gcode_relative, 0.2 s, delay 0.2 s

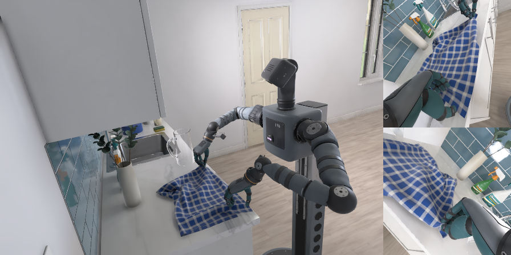R 371 -300 53, 4 -2 -100, 97 25 3, 0, tips 15 38 125, 22 51 126, 1 50 126, -13 47 122, -28 49 109. L 359 74 41, -1 1 -100, -72 70 1, 46, tips 14 -16 124, 22 -78 125, 4 -77 125, -13 -78 122, -28 -80 109. Camera 753 790 673, -29 -90 -32, -93 34 -13

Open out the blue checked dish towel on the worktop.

T1 G91 G1 X0.0 Y-5.9 Z-1.4 A-0.3 B-0.6 C-1.3 S0.0
T2 G91 G1 X-0.4 Y-0.1 Z-3.6 A0.0 B0.0 C0.0 S46.0
